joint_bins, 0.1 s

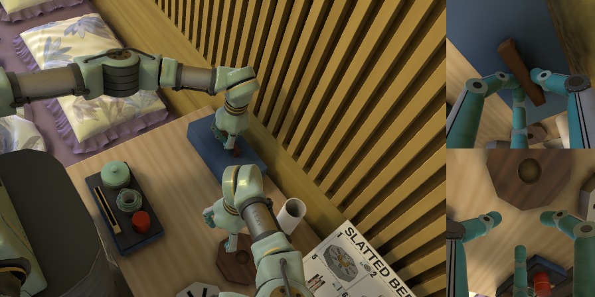R joints 91 34 -109 102 -118 85 42, 489 -162 858, 0 0 -100, -100 -3 0, 57, tips 0 -36 146, 31 19 146, -32 18 146. L joints 79 3 -78 42 -141 108 3, 643 56 870, 0 0 -100, 100 -1 0, 9, tips 0 22 146, 7 -6 142, -5 -6 143. Torso joints 363. Camera 182 -389 1741, 41 40 -82, 81 -57 13

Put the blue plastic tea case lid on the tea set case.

128 128 128 128 128 128 128 102 128 128 128 128 128 128 128 128 128 129 130 128 132 128 130 129 17 128 128 128 128 128 128 128 128 128 128
